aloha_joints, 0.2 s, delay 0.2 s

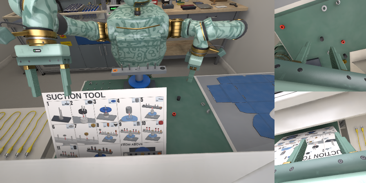R joints 133 26 -95 54 -121 103 -4, 722 -246 335, 50 -2 -87, -1 -100 2, 75. L joints 119 54 -85 112 -120 125 -102, 483 243 175, 1 -1 -100, 88 -47 1, 50. Torso joints 194. Base. Camera 986 -5 577, -72 -2 -70, 2 100 -5
[2.073, 0.935, -1.490, 1.957, -2.099, 2.179, -1.774, 0.45, 2.328, 0.455, -1.654, 0.951, -2.111, 1.790, -0.065, 0.68, 0.194, 0.000, 0.000, 0.000]

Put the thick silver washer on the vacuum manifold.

[1.974, 1.056, -1.593, 1.851, -2.149, 2.011, -2.079, 0.45, 2.327, 0.454, -1.655, 0.950, -2.111, 1.790, -0.066, 0.68, 0.194, 0.000, 0.000, 0.000]
